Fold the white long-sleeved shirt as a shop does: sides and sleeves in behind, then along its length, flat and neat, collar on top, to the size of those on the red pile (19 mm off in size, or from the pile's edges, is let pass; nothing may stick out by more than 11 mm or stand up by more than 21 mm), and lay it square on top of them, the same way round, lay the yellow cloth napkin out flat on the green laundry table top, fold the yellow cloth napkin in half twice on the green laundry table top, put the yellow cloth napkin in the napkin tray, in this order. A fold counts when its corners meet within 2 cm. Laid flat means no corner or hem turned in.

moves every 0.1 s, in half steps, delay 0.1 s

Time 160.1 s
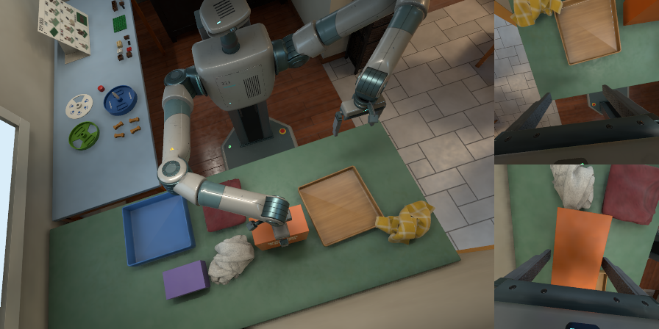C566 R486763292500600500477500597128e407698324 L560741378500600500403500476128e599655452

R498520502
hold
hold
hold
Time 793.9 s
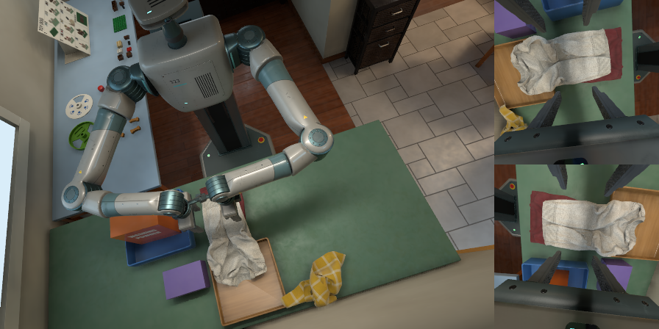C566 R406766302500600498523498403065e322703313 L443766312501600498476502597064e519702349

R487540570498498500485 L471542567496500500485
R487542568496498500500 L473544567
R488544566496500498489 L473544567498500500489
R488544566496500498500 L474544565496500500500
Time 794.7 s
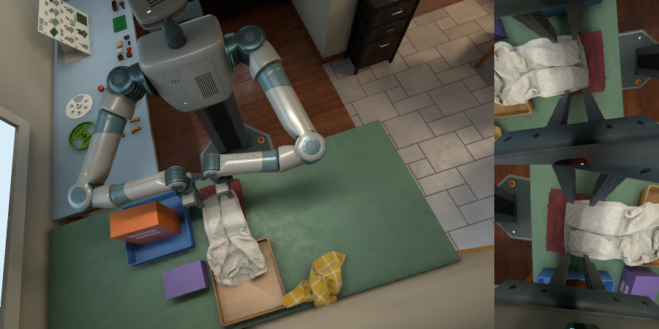C566 R401782324502600493524493403027e316715317 L433783334502600492476508597027e516715350

R495554536494500500500 L484556539496500500500
R497546520 L493548524496500500500
R500536512 L498536512
R500522506 L500522504
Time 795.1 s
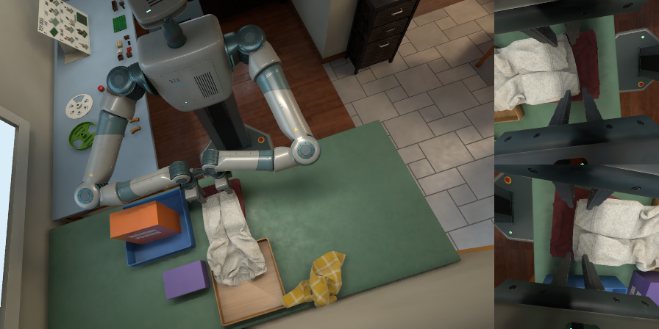C566 R400792330503599490524490403027e316722320 L430792340503599489476511596027e513722351

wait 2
L502498502
hold
R502498502
hold
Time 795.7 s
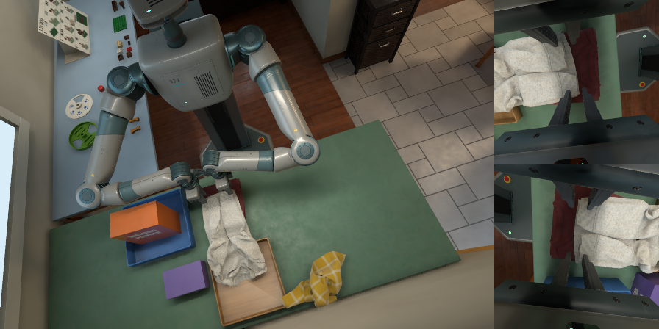C566 R400794330502599490524490403027e316723321 L430794340503599489476511596027e512724351

hold
R502506498 L502506498
R502514494 L502514496
R502520494 L502520496
R502520496 L502520498
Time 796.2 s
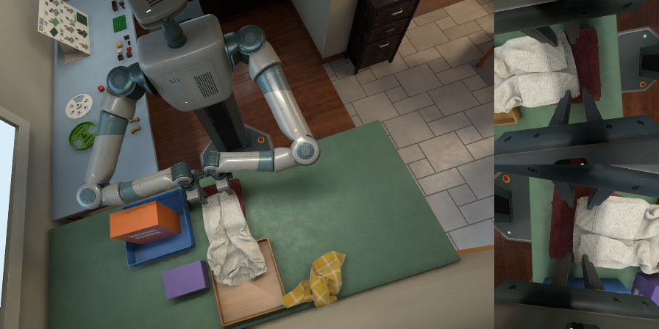C566 R400795329502599490524490403027e316724321 L430796339503599489476511596027e513724352

R502516500 L502516500
R502510500 L502512500
hold
L502506500
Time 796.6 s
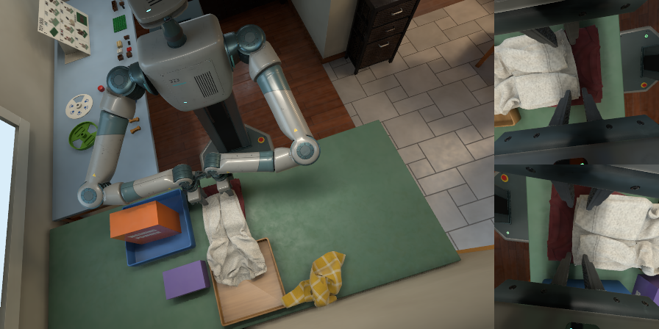C566 R401798329503599490524489403027e316725322 L430798339503599489476512596027e513726352

R500504500 L502504500
R500502502500500500495 L502504500502500500496
hold
L500504504
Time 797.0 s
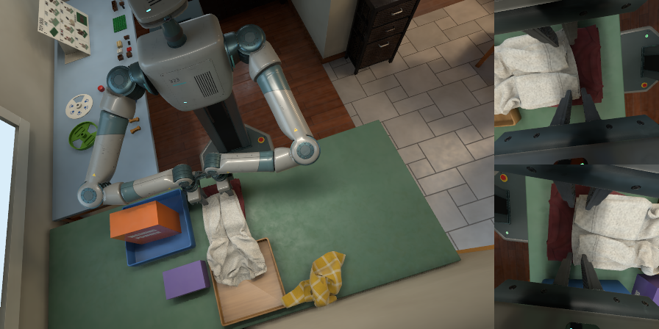C566 R401797329503599489524489403023e316725322 L430798339503599489476511596023e513726352

R500504504 L500502504
R500504504502500500496 L500502504500500500495
R500502504
R500502504502500500494 L502504506500500500495
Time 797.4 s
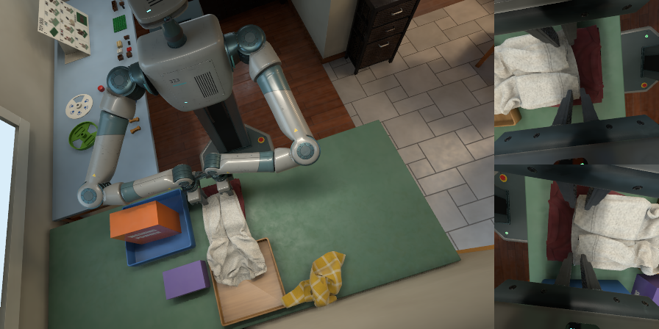C566 R401797328503599489523489403019e316725322 L430797338503599489476512596019e513725352

hold
R500504504500500502496 L502504506502500500495
hold
R500502506502500502496 L500504504502500500496
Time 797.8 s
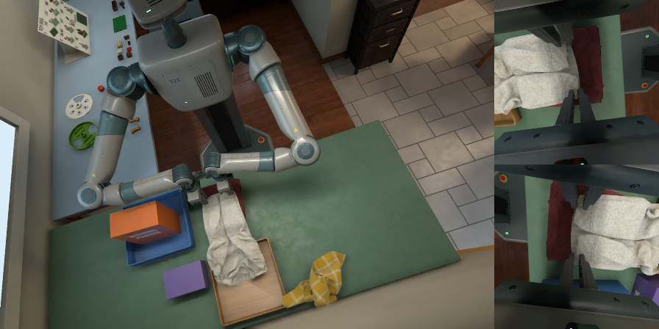C566 R401797328503599489523489403012e315725322 L430797338503599488476512596012e513726352

hold
R500504506502498500497 L502504504502502500497
L502504506
hold
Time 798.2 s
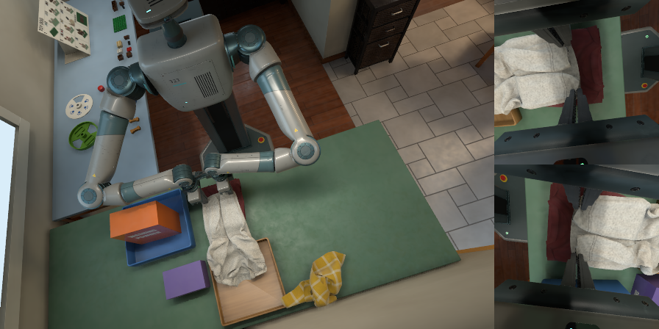C566 R401797328503599489524489403005e316725321 L430797338503599489476512596005e513725352

R498504506
L502504506
R498502506502500500490 L502504506502500498490
hold
R500504506
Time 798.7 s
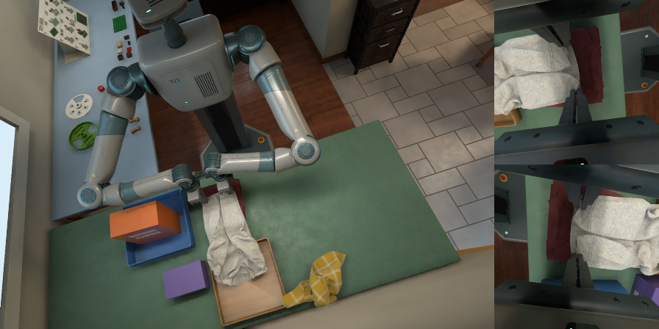C566 R401797328503599489524489404004e315725322 L430797338503599489476512596004e513725352

hold
hold
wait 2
R500500506502500502500 L502500508
R500496508 L502496508
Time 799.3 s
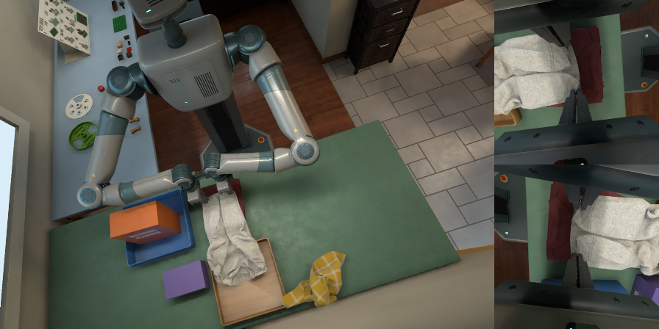C566 R401797328503599489524489404004e315725322 L430797338503599489476512596004e512725352

R500492508 L502490510
R502488510502500502500 L502486510
R501490516500500502500 L502488512
R501492520498500502500 L501494514498500500500
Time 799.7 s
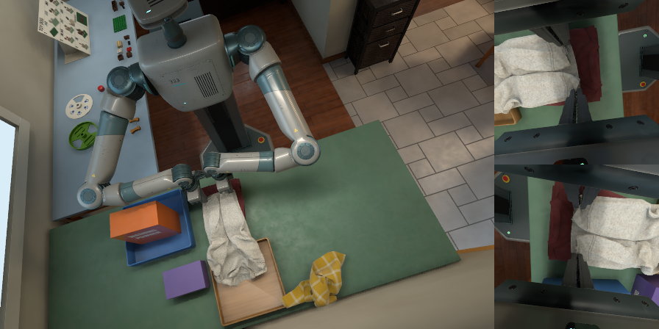C566 R401796329502600490524490403003e316724321 L430796339503599490476511597004e513725352

R499494526496500500500 L501498518
R497492530 L501500522496500500500
R497494530496500500500 L501500524496500500500
R499496530 L501498526496500500500
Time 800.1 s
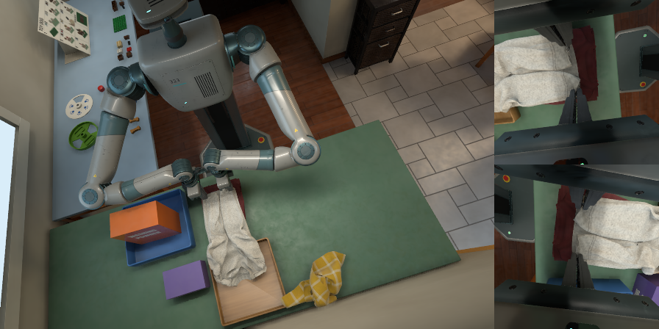C566 R401795333502599489524488404003e317725321 L430795342503599488476513596004e513725352

R501500530496500500500 L501498526496500500500
R499500530 L501498524
R499502528496500500500 L501500524496500498500
R499502526 L501500524
